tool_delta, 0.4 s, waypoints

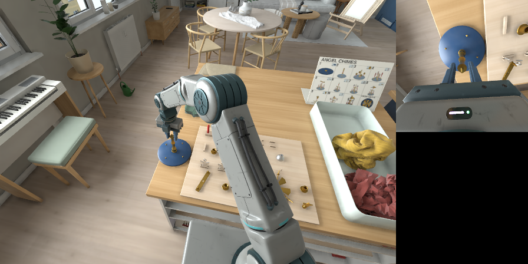R -126 655 557, 0 100 0, 94 0 -34, 30. Base. Head 10 48. Camera 784, 0 74 67, 100 0 0

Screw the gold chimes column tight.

R500500500500500466500
